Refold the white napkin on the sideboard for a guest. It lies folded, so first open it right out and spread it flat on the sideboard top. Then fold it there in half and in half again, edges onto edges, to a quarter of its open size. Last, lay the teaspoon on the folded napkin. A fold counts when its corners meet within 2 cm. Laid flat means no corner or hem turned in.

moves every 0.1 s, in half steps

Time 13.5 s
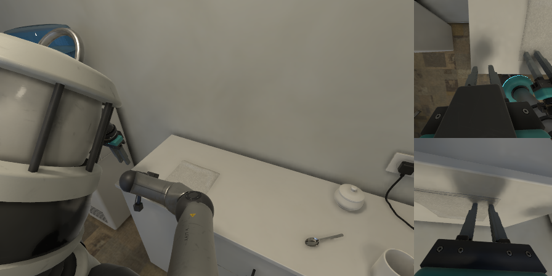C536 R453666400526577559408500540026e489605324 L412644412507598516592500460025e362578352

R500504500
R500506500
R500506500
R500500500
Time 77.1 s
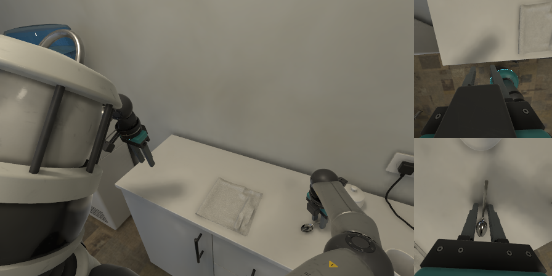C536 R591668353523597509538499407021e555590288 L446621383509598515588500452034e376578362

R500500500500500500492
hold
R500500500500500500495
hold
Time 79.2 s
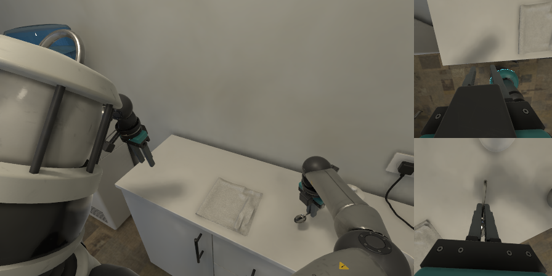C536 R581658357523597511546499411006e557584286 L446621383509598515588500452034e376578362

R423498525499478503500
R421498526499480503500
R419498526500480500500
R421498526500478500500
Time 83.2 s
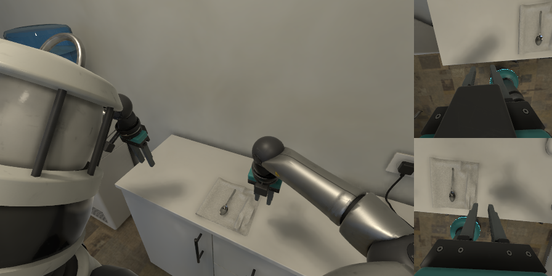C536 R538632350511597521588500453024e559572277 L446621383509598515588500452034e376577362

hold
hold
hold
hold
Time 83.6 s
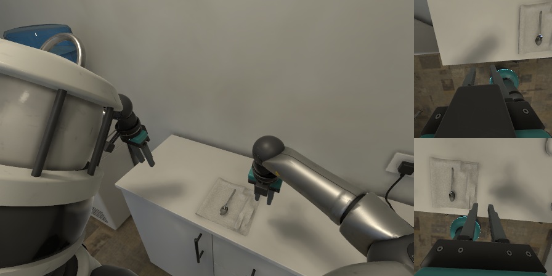C536 R538632350511597521588500453024e559572277 L446621383509598515588500452034e376577362

hold
hold
hold
hold
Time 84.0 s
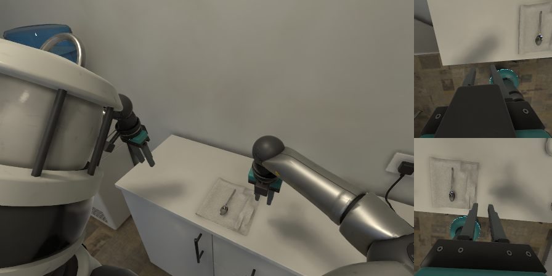C536 R538632350511597521588500452024e559572277 L446621383509598515588500452034e376577362

done
